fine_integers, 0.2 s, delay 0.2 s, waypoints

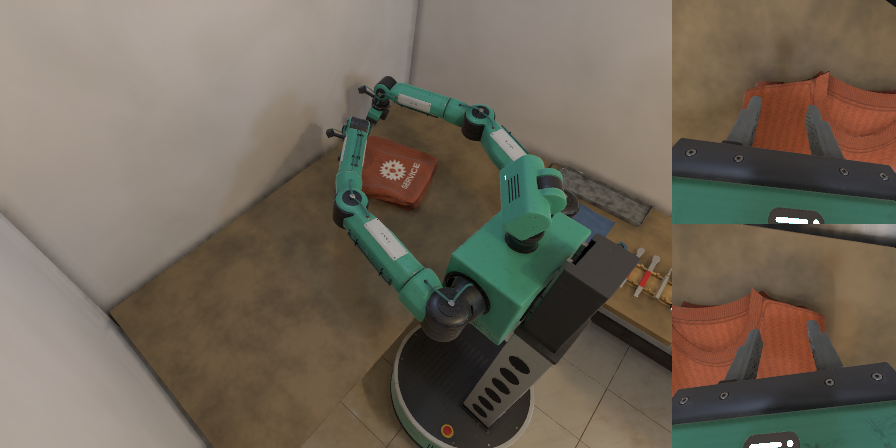R 861 -276 134, 24 10 -97, 40 -92 0, 49. L 774 -48 120, 23 10 -97, 39 -92 0, 48. Base. Camera -111 734 1242, 48 -39 -78, -66 -75 -3
86145,-27605,13419,-30005,-6186,-3908,4882,77449,-4803,11982,-30023,-6010,-3888,4795,0,0,0

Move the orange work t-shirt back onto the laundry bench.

87771,-26511,9763,-30022,-6210,-3955,4882,78669,-4606,9778,-29974,-6243,-3966,4802,39,-64,-7
